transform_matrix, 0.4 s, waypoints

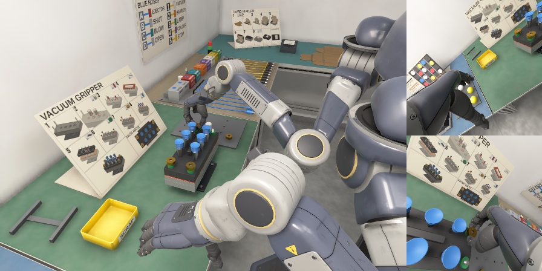R 527 -104 936, 0 0 -100, 99 -16 0, 18, tips 16 29 124, 24 62 126, 6 63 125, -10 41 61, -21 40 55. L 335 356 999, 0 0 -100, -100 0 0, 96, tips 15 12 123, 21 -106 124, 4 -106 125, -13 -107 122, -28 -104 102. Base. Camera 210 572 1411, 32 -75 -57, -92 -40 0
right matrix: 0.161 0.987 -0.005 0.527 0.987 -0.161 -0.002 -0.104 -0.003 -0.004 -1.000 0.936; gripper: 0.018; thumb: 0.016 0.029 0.124; index: 0.024 0.062 0.126; middle: 0.006 0.063 0.125; ring: -0.010 0.041 0.061; little: -0.021 0.040 0.055
left matrix: 0.000 -1.000 -0.002 0.335 -1.000 0.000 -0.002 0.356 0.002 0.002 -1.000 0.999; gripper: 0.096; thumb: 0.015 0.012 0.123; index: 0.021 -0.106 0.124; middle: 0.004 -0.106 0.125; ring: -0.013 -0.107 0.122; little: -0.028 -0.104 0.102
base: 0.000 0.000 0.000

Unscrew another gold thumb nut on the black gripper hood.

right matrix: -0.619 0.785 -0.004 0.527 0.785 0.619 -0.001 -0.105 0.002 -0.003 -1.000 0.937; gripper: 0.003; thumb: 0.016 0.047 0.119; index: 0.022 0.052 0.122; middle: 0.006 0.056 0.122; ring: -0.010 0.042 0.057; little: -0.021 0.040 0.052
left matrix: 0.000 -1.000 -0.002 0.335 -1.000 0.000 -0.002 0.356 0.002 0.002 -1.000 1.000
